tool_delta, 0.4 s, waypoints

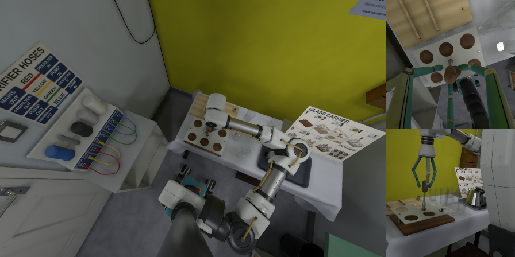R 99 803 311, 0 100 0, 28 0 -96, 45, tips 0 -29 199, 25 14 199, -25 15 199. Base. Camera 994, 0 93 36, 100 0 0

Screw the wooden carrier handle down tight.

R500501500500500439499t500500500i499499500m501499500 B500500500
